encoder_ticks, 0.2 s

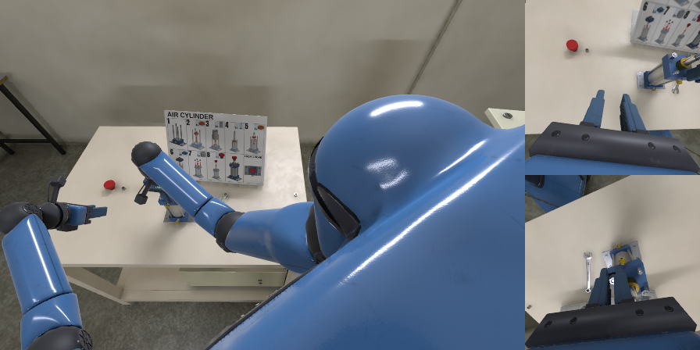R joints -4 31 77 -1 -109 61, 610 -181 169, -1 -1 -100, 84 54 -1, 12. L joints -10 40 60 26 -77 132, 723 9 206, 31 -48 -82, -84 -54 0, 30. Torso joints 842. Base. Head -48 52. Camera 82 -56 876, 41 -46 -79, -74 -67 0
2002,2400,2927,2040,813,2740,12,1936,2507,2733,2340,1175,3551,30,842,0,0,2048,1501,2640

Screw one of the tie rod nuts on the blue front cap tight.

2002,2408,2914,2043,815,3059,0,1936,2505,2738,2339,1173,3552,30,842,0,0,2048,1502,2640
